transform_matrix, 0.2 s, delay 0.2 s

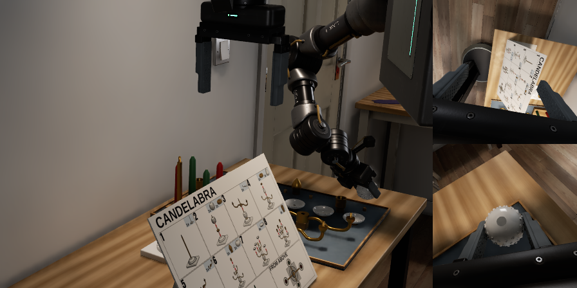R 74 -464 870, -54 -45 -71, -65 76 0, 54. L 419 295 1308, 0 0 -100, 87 -50 0, 110. Camera 399 1167 1507, 5 -95 -31, -100 -7 3
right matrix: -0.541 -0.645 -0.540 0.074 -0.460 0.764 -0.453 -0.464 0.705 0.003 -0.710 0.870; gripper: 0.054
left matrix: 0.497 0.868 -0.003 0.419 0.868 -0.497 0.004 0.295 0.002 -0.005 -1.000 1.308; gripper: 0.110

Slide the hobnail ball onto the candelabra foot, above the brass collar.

right matrix: -0.540 -0.645 -0.541 0.090 -0.459 0.764 -0.453 -0.458 0.706 0.004 -0.708 0.885; gripper: 0.044
left matrix: 0.497 0.868 -0.003 0.419 0.868 -0.497 0.004 0.294 0.002 -0.005 -1.000 1.308
